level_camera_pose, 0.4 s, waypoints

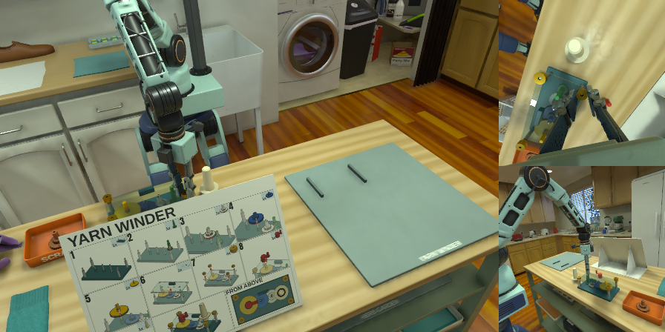R -216 653 750, 0 100 0, 89 0 -45, 23. Base. Camera 740, -4 61 79, 100 6 0
R446663438500600500589500455023 B500500500

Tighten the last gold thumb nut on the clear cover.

R446663438500600500520500402013
